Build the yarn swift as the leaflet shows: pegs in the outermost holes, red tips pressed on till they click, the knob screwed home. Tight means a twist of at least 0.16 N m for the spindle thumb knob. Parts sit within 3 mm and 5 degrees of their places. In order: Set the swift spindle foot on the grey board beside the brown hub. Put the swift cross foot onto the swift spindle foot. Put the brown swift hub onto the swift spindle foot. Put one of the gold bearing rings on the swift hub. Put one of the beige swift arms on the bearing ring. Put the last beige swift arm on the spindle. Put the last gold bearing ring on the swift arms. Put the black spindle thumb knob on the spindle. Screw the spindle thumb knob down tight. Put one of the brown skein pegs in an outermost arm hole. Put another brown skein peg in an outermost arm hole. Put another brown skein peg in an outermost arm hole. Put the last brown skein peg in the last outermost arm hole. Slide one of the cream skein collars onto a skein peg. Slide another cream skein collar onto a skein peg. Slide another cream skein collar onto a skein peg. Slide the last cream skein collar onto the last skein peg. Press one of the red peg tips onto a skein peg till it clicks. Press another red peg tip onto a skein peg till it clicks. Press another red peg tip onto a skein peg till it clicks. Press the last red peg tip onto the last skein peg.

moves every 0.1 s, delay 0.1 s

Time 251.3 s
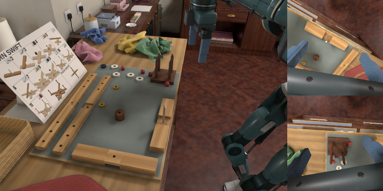C537 R559596500500600501507501400110e615524547 L538579408500600500507500400110e590542356

hold
R500497500 L500497500
R500491500e500491500 L500491500e500491500
R500482500e500482500 L500482500e500482500
R500476500e500477500 L500476500e500477500
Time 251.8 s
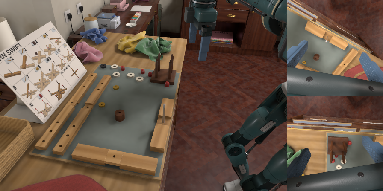C537 R559593500500600501507501400110e616523547 L538576408500600500507500400110e590540357

R500475500e501477500 L500474500e500477501
R500476500e501478500 L500475500e500477501
R500478500e500479500 L500478500e500478500
R500480500e500479500 L500481500e500479499
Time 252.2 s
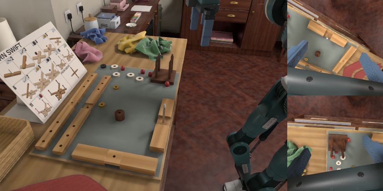C537 R559582500500600501507501400110e616513546 L538566408500600500507500400110e590530357

R500485500e499480500 L500485500e500481498
R500493500e498488500 L500493500e499489498
hold
hold
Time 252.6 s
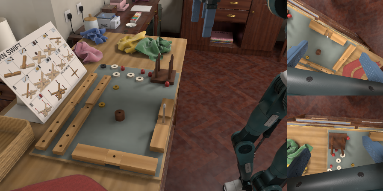C537 R559577500500600501507501400110e615505547 L538561408500600500507500400110e590523356

R500499500
hold
hold
B502499505
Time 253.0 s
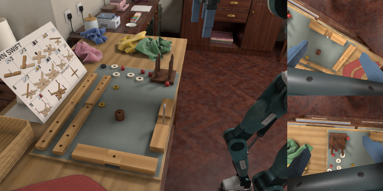C537 R559577500500600501507501400110e615505547 L538561408500600500507500400110e590523356

B506496515
B512494528
B517491539
B521489549
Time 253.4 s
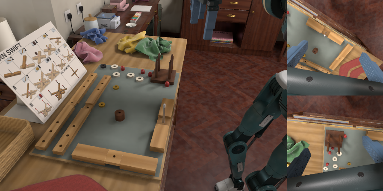C537 R553577495500600501512501401110e608505546 L537560403500600500512500401110e591523355

B524487558
B528486566
B530485572
B532484576
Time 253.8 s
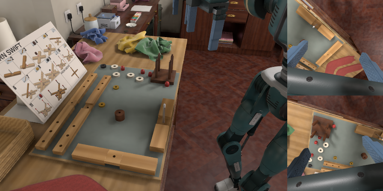C537 R533577479500600501530501405110e581505539 L535560385500600500530500405110e596523348

B533483578
B534483578
B533484577
B531485574
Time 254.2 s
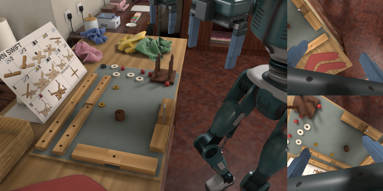C537 R513577454500600501551501414110e546505523 L536561363500600500551500414110e604523341

B529485569
B526486563
B523488554
B519491544
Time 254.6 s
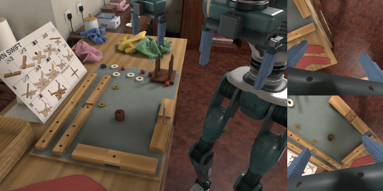C537 R500577428500600501567501426110e518505502 L542561344500600500567500426110e613523336

B514493533
B509495522
B504497511
hold
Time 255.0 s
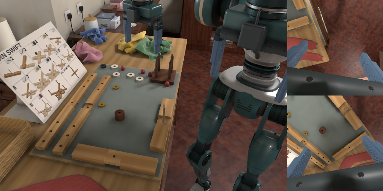C537 R497577416500600501574501432110e506505489 L545561335500600501574501432110e618523334

hold
hold
hold
hold
hold
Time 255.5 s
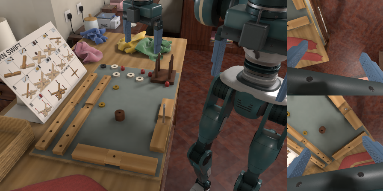C537 R497577416500600501574501432110e505505489 L545561336500600500574500433110e618523334

R501499499499501499500
R502498498496502497500
R503497496493503496500e501501511
R504495495490504494500e503501514
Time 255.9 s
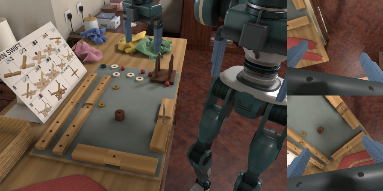C537 R497577416503600497572496431110e505506490 L545561336500600500574500433110e618523334

R506492492486506491500e503503519
R506489489482508489500e503507524
R506484486479510488500e503509526
R505478484476512486500e503513529
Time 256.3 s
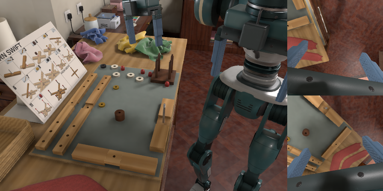C537 R500573412514595474563471428110e506507498 L545561336500600500574500433110e618523334

R503471482473513484500e503516531
R499465481470515483500e503520532
R494458481468517481500e502524532
R489452484466518479500e501529531
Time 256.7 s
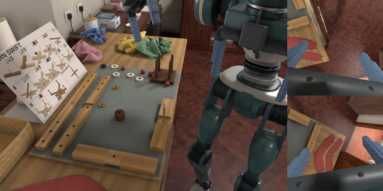C537 R500560404524571434536430438110e508514511 L545561336500600500574500433110e618523334

R482448488465520477500e500534529
R475448493466522475500e498539525
R469451498468522473500e496541520
R463458503470522470500e494543514
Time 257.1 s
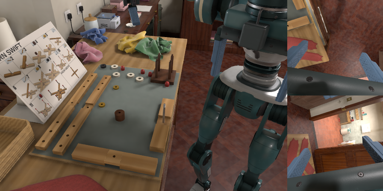C537 R491538400514521403493403478110e508528523 L545561336500600500574500433110e618523334

R461470505473522467500e492545508
R461484504478520465500
R466499500484517463500
R474513493489514462500e484543486
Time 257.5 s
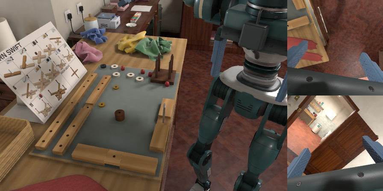C537 R475527401483485403447418522110e504546527 L545561336500600500574500433110e618523334

R487528485496510462500e481544479
R499542477504506462500e481533472
R512554472512503463500e482523470
R522565473519501466500e484515470
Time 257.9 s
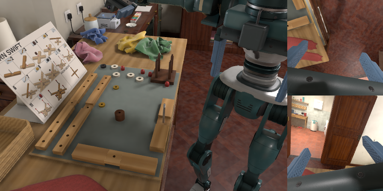C537 R471541394464498407416458534110e497563519 L545561336500600500574500433110e618523334

R530572478525499470500e485509470
R536572486528498474500e487504471
R542569495531496479500e488501471
R546564505533494483500e489497472
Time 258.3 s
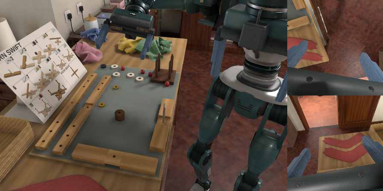C537 R485571386474545414403488523110e491567506 L545560336500600500574500432110e618523334

R546557514533493486500e490495474
R543547521532493490500e492492473
R539539527531492493500e493490476
R533531531530492496500e494489477
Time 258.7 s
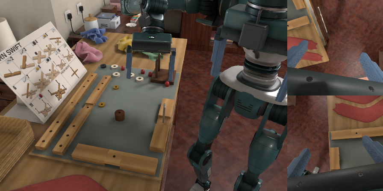C537 R504594392494582444400499510110e487565494 L545560336500600500574500432110e618523334

R526524533528493498500e495489479
R520517532525494499500e496489483
R514512529521494500500e498490485
R510507525518495501500e498491487
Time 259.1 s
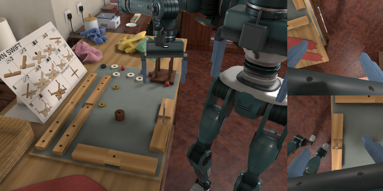C537 R515603406501598479400501500110e485561486 L545560336500600500574500433110e618523334

R507505521515496501500e498493490
R505503515511497501500e499494491
R502501510507498501500
R501500505503499500500
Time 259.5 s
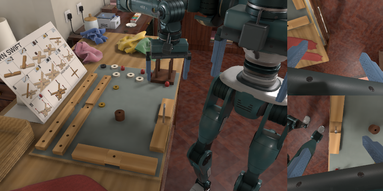C537 R518605414500600498400500494110e484557481 L545560336500600500574500433110e618523334

hold
hold
hold
R500513500500500500460
R500527500500500500460
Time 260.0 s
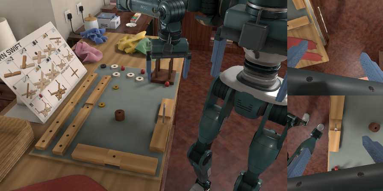C537 R518605414500600500400500493110e484557481 L545561336500600500574500433110e618523334

R499539501501500500460
R499544501500500500460
R500542501500500500460
R500533501500501500460
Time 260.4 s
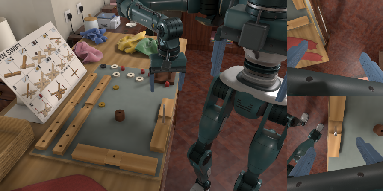C537 R518620415500600501400500493081e484564482 L545561336500600500574500433110e618523334

R500518500500501500460
R500505500500500500467
hold
hold
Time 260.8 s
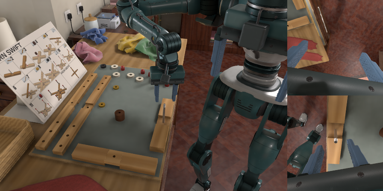C537 R518629415500600501400500494045e485568482 L545561336500600500574500433110e618523334

hold
R499508499499500500500
R498517499
R498523500
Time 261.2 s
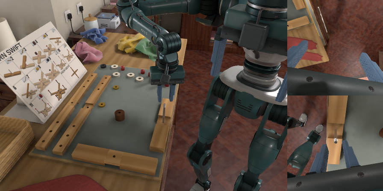C537 R518630415500600501400500494030e485568482 L545561336500600500574500433110e618523334

R499523500499500500500e501506500
R500520499
R500517500
R500510500
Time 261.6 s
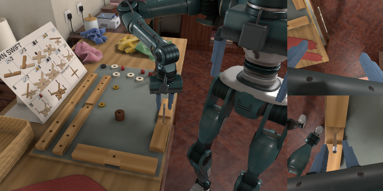C537 R517640415500600500400500494030e485571482 L545561336500600500574500433110e618523334

hold
R500500500
R500500500500500500470
hold
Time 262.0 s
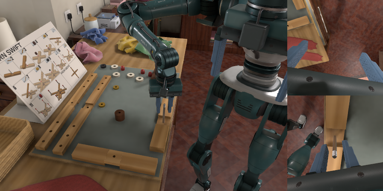C537 R517642415500600500400500494030e486572481 L545561336500600500574500433110e618523334

hold
hold
hold
hold
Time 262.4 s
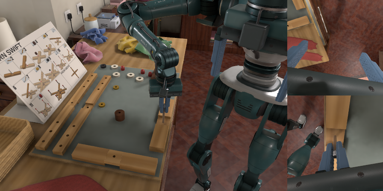C537 R517642415500600500400500494007e486572481 L545561336500600500574500433110e618523334

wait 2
R499494500500501500500
R497487501500503500500
R492484502500509500500
R487485503500514500500
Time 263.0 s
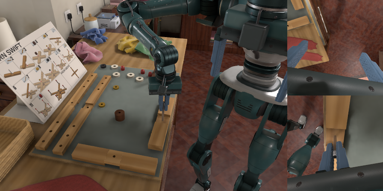C537 R516639415500600500400500497007e485571482 L545561336500600500574500433110e618523334

R482489504500519500500
R479492505500522500500
R478494505500523500500
R478494505500522500500
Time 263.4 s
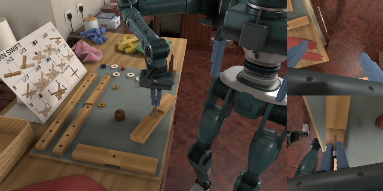C537 R508635417500600500404500526007e486569487 L545561336500600500574500433110e618523334

R478494505500522501500
R478495505500522501500
R481503504500519500500
R486512503500515500500
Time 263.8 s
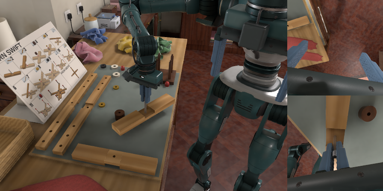C537 R499633419500600500417500556007e486567492 L545561336500600500574500433110e618523334

R492518502500509500500
R496520501500504500500
R499515500
R500508500
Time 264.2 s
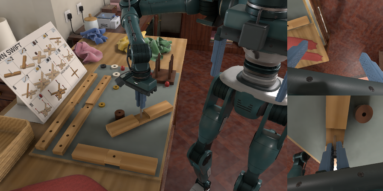C537 R496641420500600500424500566007e487570493 L545561336500600500574500433110e618523334

hold
R501500500
hold
hold
R500501500500500500525
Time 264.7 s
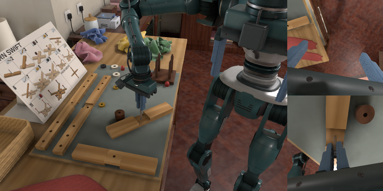C537 R496642420500600500424500565007e487570493 L545561336500600500574500433110e618523334

hold
hold
hold
hold
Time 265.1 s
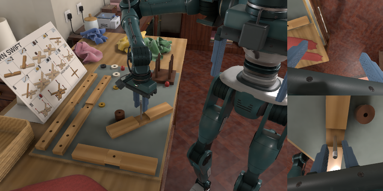C537 R496643420499600500424500565032e487570493 L545561336500600500574500433110e618523334

hold
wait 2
R498489492500505500540
R496479483500511500500e496493486
R494478472500517500500e495495475
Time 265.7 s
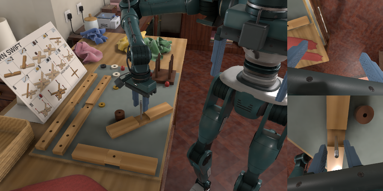C537 R495640418499600500428500569040e487570492 L545561336500600500574500433110e618523334

R492485464500522500500e495498468
R490498456500527499500
R489510452500530500500
R489519450500531500500
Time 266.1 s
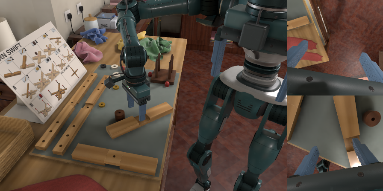C537 R491636402500600500456500590072e485569478 L545561336500600500574500433110e618523334

R488521449500531500500
R488521449499531500500
R489521451499530501500
R491519459500526501500
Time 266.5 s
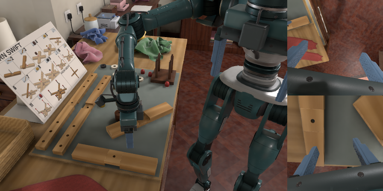C537 R486644380501600500500500600072e488576457 L545561336500600500574500433110e618523334

R493514468500520501500
R495508482499511500500
hold
hold
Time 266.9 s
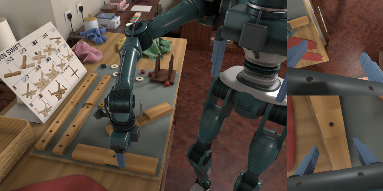C537 R484649369501600501525499597072e495579442 L545561335500600500574500433110e618523334

hold
R500507502500500501500
R500513503
R500516502
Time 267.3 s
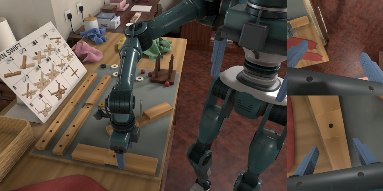C537 R484651370500600500525500597072e495580442 L545561336500600500574500433110e618523334

R500516501500499501500
R500515501
R500512500
R500507500
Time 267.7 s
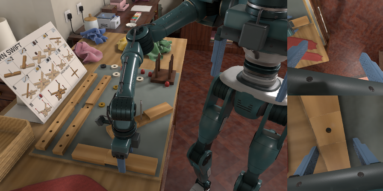C537 R484658370499600500524500597072e496583442 L545561336500600500574500433110e618523334

hold
hold
R500500500500500500460
R500500500500500500460
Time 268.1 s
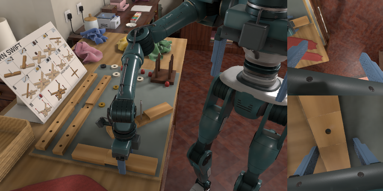C537 R484659370499600500524500597072e497584441 L545561336500600500574500433110e618523334

R500500500500500500460
R500500500500500500460
R500500500500500500460
R500500500500500500490
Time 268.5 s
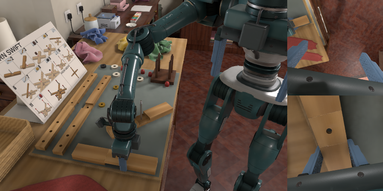C537 R484659370499600500524500597049e497584441 L545561336500600500574500433110e618523334

R500500500500500500490
R500500500500500500490
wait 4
R500492502500501500500e496493502
R502484505500503500500
R505476514500508500500
R510471525500513500500
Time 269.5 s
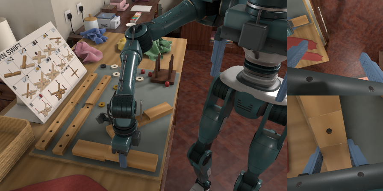C537 R484655372499600500527500596049e495582443 L545561336500600500574500432110e618523334

R513468534500517500500
R516467540500520499500
R517467542501522499500
R517468542501522499500
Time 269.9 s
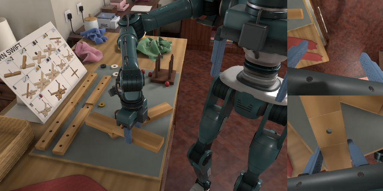C537 R490642387499600500552501586049e488577459 L545561336500600500574500433110e618523334

R517470542501522500500e493485539
R517474542501522500500e495485539
R515485538501520500500
R513497532501517499500
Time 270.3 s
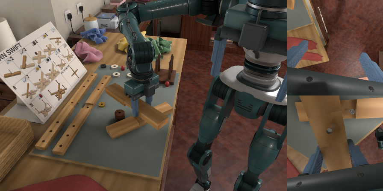C537 R498630404499600500576501565049e485571476 L545561336500600500574500433110e618523334

R509508521500511499500
R504513511500506500500
R501510505
hold
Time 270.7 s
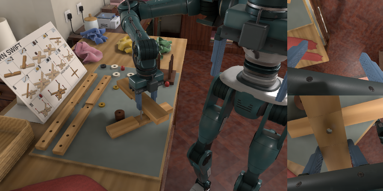C537 R501633412500600500585500553049e486572485 L545561336500600500574500433110e618523334

hold
hold
R501501500501500501500
R502503499502500502500
R502507500
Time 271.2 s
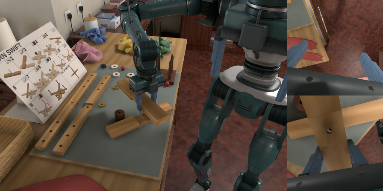C537 R501634412499600501585501553049e486572485 L545561336500600500574500433110e618523334

R501511500502500501500
R500513500
R500512500
hold
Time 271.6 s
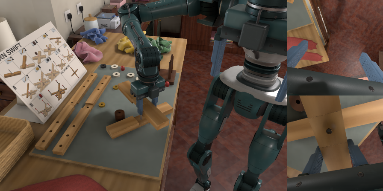C537 R501639412498600503585500553049e486574483 L545561336500600500574500433110e618523334

R500501500
hold
hold
R500507500
R500516500
